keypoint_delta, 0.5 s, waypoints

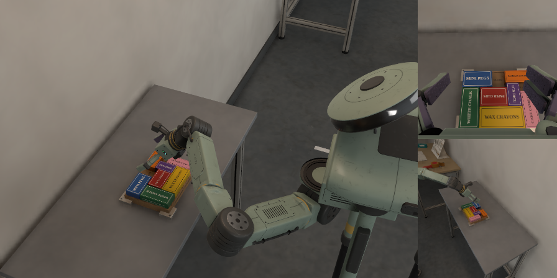R -194 1243 1256, -64 71 29, 41 1 91, 120. Camera 1404, 0 68 73, 100 0 0

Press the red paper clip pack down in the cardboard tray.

done
